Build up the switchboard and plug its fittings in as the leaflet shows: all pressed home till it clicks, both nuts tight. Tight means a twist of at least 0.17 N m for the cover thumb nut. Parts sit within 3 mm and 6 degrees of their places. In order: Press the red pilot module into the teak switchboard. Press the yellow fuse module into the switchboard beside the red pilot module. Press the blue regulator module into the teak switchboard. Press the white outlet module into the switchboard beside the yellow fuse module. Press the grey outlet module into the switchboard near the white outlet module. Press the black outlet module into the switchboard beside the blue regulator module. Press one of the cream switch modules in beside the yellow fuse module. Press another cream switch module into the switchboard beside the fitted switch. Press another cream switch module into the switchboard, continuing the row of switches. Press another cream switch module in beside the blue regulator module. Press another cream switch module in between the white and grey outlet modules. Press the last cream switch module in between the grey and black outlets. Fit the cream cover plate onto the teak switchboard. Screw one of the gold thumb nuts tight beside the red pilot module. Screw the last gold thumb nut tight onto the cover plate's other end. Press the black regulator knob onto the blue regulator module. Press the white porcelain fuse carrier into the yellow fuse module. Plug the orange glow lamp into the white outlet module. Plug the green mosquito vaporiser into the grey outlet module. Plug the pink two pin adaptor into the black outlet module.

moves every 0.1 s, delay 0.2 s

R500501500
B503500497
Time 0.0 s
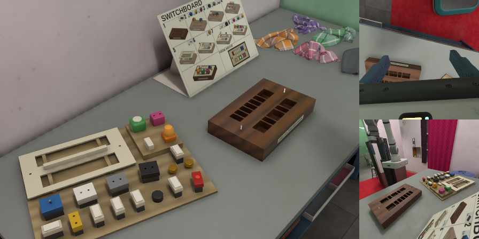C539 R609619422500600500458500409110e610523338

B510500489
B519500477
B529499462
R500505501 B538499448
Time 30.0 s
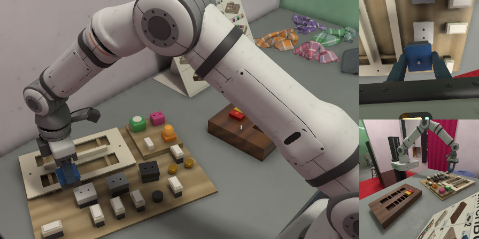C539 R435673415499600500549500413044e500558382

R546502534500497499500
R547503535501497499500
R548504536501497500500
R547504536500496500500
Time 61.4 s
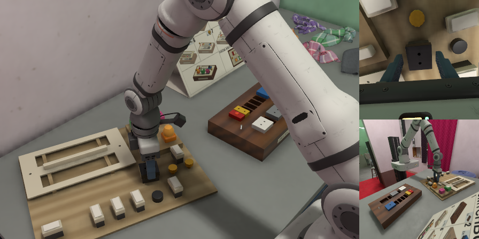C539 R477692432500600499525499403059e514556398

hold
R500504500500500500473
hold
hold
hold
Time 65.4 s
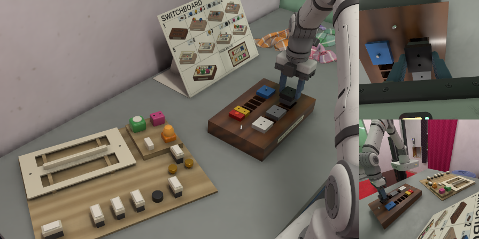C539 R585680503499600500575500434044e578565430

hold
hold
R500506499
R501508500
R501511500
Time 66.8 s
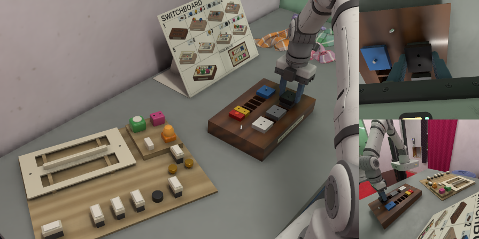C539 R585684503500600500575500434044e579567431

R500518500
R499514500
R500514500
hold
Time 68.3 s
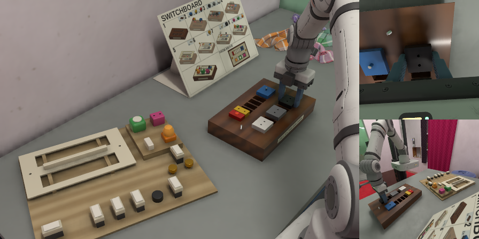C539 R585688503500600500575500434053e579570432

R499501499
R499493499
R496485496500500500506
R483482486500501500500
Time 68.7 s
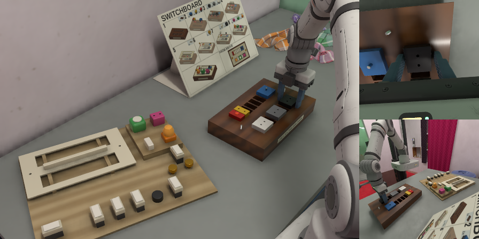C539 R585688502500600500575500434053e579570432

R469486475499503500500
R458493468500504500500
R454499465500504500500
R453503463500504500500
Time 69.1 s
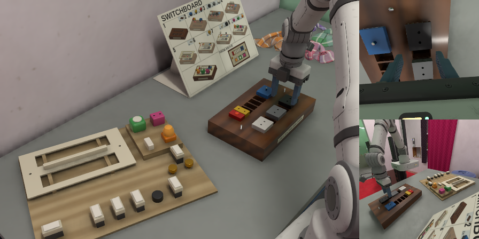C539 R577680496500600500573500432059e575562427

R454504463499504500500
R455505463499504500500
R455506464500505500500
R455506464500505500500
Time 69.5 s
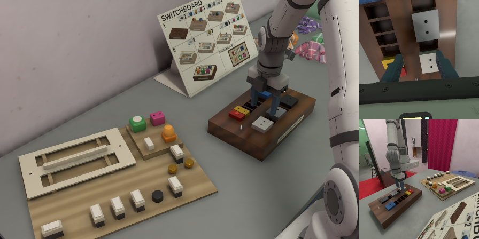C539 R556679479500600500569500428059e562551419

R455504465500504501500
R455504465499504501500
R455505464500504500500
R454506463500504500500
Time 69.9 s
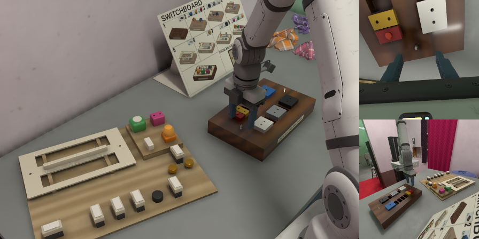C539 R540680467500600500565500424059e555548414

R454506464500504500500
R455506464499504501500
R456507464499504501500
R456506462500504501500
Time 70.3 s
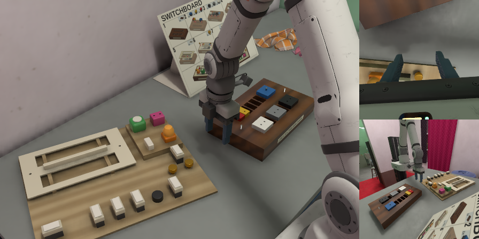C539 R519681450500600500560500420059e541545405

R455505462500504500500
R454505463500504500500
R455506464499504500500
R455506464499504501500
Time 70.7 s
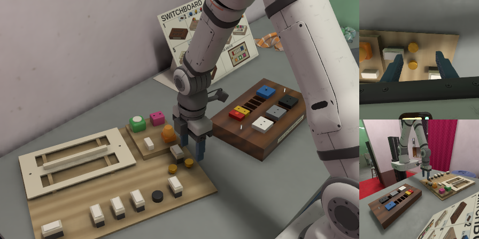C539 R503681436501600500555500417059e533544399

R455505464500504501500
R454505464500504501500
R454506464500504500500
R455508465499504500500
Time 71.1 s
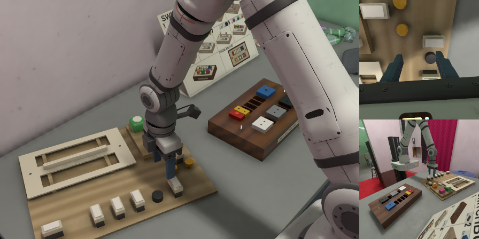C539 R483682420500600500550500413059e519545389

R458509466499504500500
R464509471500503501500
R470510477500503501500
R479512485
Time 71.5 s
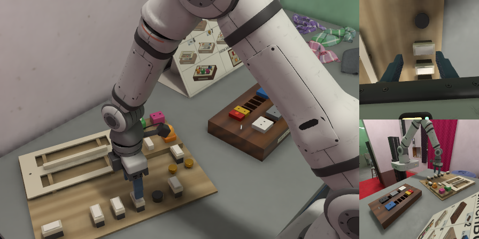C539 R468684408501600500545500411059e512548383

R487513491
R495511496
hold
hold
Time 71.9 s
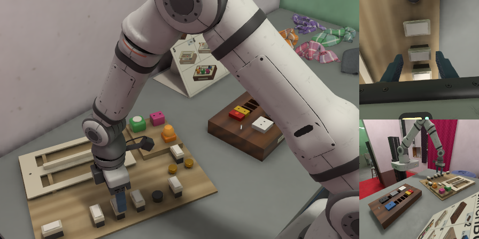C539 R460687402500600500544500410059e505552379

hold
R500509499
R499514498
R499517498
R499514499
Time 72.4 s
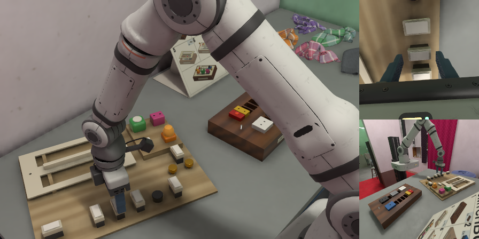C539 R460689402500600500544500410059e504553379

R500510499
hold
hold
R500504500500499500473
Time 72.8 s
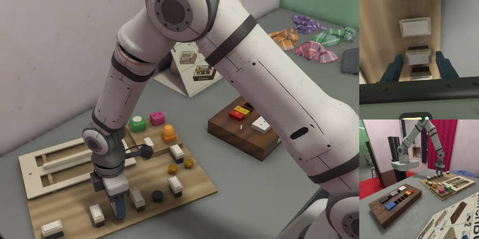C539 R459692401500600500544500410059e502555380

hold
hold
hold
hold
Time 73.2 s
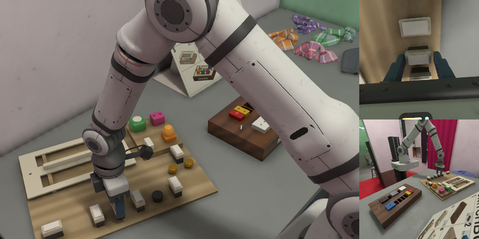C539 R459692401500600500544500410047e502555380

hold
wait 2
R502491502
R505479505500499500500
R512470513500497501500
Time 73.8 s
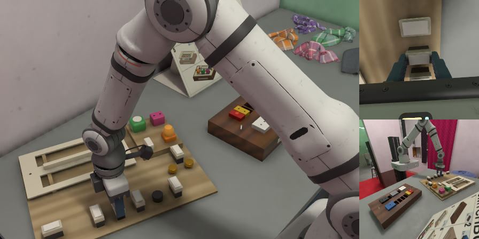C539 R459691401500600500544500410044e503554380

R521470522500496500500
R530476533500495500500
R537485539500495499500
R541494541500495499500
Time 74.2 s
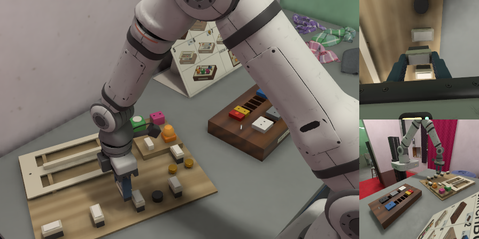C539 R467678410499600500549500413044e514545381

R542498541500495499500
R542499541500495500500
R542498542501495500500
R542498543501495500500
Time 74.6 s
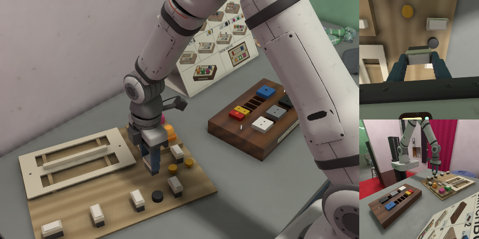C539 R484675426499600499555500416044e524542389

R541499543501495499500
R540499542500495499500
R540500541500495500500
R541500540500495500500
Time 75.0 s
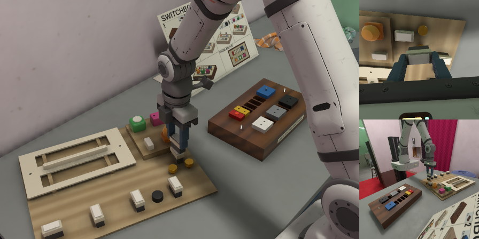C539 R500673444500600499561500421044e534542397

R542501541501495500500
R542500542501495499500
R543500543501496499500
R542500544500496500500
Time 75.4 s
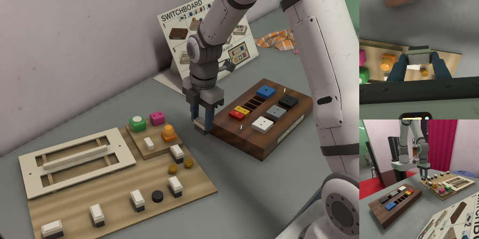C539 R515671458499600500566500425044e541543403

R541500545500495500500
R540500544500495500500
R541500541501495499500
R540504539501495500500
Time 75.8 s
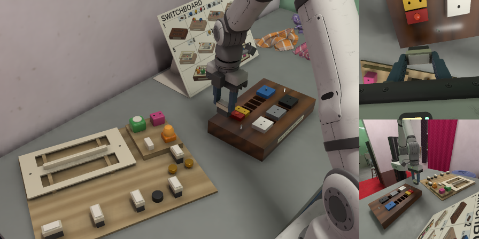C539 R532670476499600499571500429044e550547411

R537510536501496500500
R527520527500497500500
R516526517
R506526507
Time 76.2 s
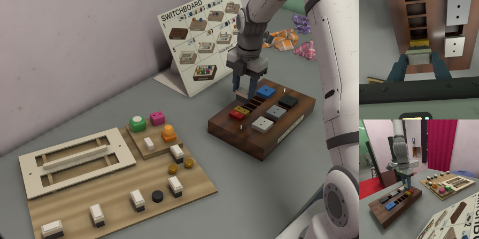C539 R548672493499600499575500434044e559555422

R503521502
R501513500
hold
hold
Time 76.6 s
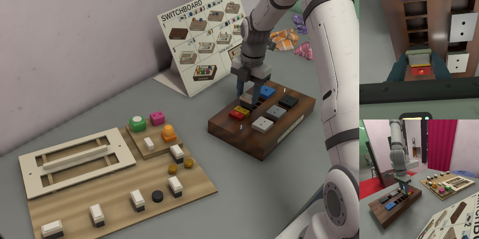C539 R550679495499600500575500434044e560560425

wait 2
R500507499
R500511498500500499500
R500514498
R499513500
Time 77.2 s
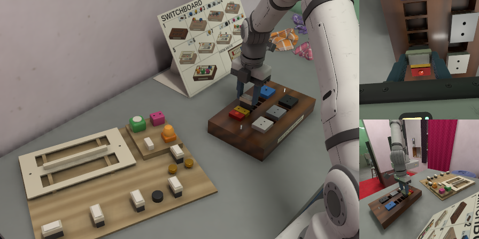C539 R550680494500600500575500434044e559561426

R500510500
hold
hold
hold
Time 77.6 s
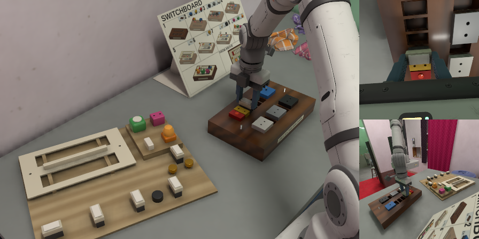C539 R550683494500600500575499434044e559562427

R500509500
R500515500
R500519500
R500520500
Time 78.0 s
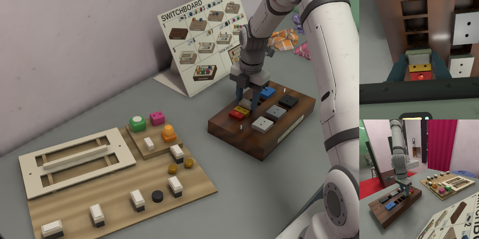C539 R550685494500600500575500434044e559563428

R500518500
R500516500
hold
hold
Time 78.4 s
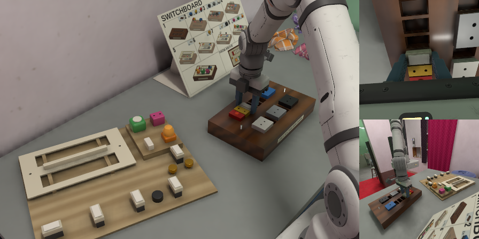C539 R550687494500600500575500434044e559565429

R500510500
R500507500
hold
hold
R500506500500500500514
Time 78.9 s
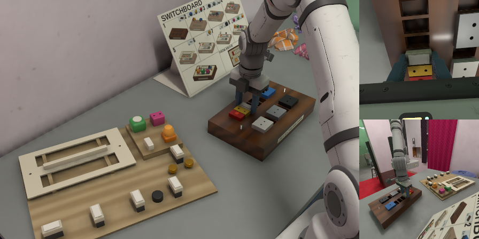C539 R550687494500600500575500434044e559565429

R500506500500500500509
R500505500
hold
hold
R500501500
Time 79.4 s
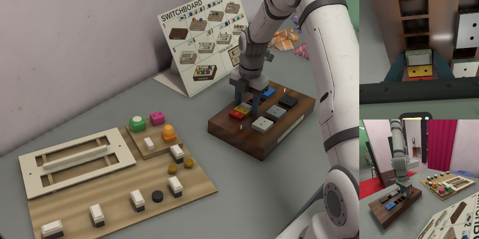C539 R550688494500600500575500434053e559565429

R499492499
R496483496500501500506
R485481484500502500500
R473486470500504500500
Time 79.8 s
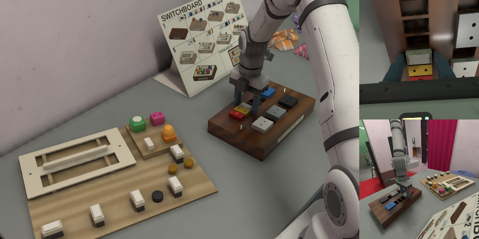C539 R549685494500600500575500434053e559562427

R464494461500505500500
R461500458500506500500
R460505458499506500500
R459506458499506500500
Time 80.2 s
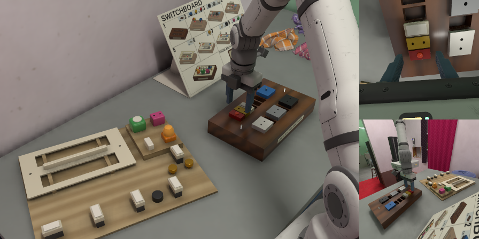C539 R540679484500600500572500431059e554555420

R459505456500506500500
R459505455500506501500
R459506454500506501500
R460507454499505500500
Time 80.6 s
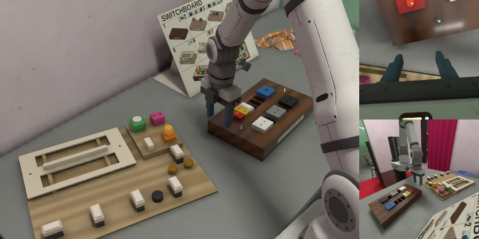C539 R524679467501600500566500425059e545549412

R460507454499505500500
R460506455500506500500
R461505455500506501500
R462506455500506501500
